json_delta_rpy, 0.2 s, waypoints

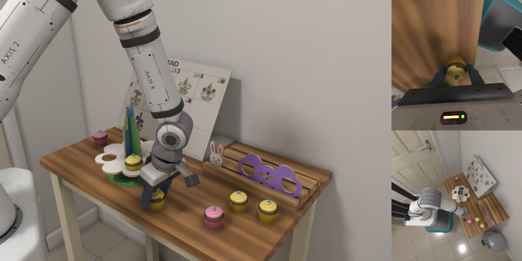R 433 57 30, -14 31 -94, -90 -43 0, 54. Base. Camera 210 -640 553, 40 81 -42, 90 -44 0

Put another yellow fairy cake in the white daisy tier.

{"arm": {"position": {"x": 0.0, "y": 0.1, "z": 0.3}, "grip": 0.43}, "base": {"forward": -0.2, "left": 0.0, "turn_left": 0.0}}
